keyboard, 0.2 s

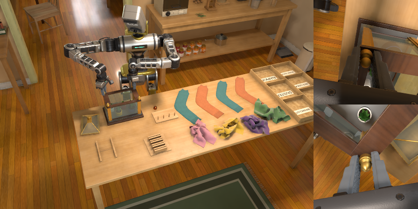R -345 1267 1424, 0 100 -1, -32 0 -95, 19. L -135 1268 1501, 0 100 0, 32 0 -95, 19. Base. Camera 1449, 2 69 72, 100 -3 0

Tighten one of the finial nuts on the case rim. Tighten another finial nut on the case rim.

R> z15 L> z14
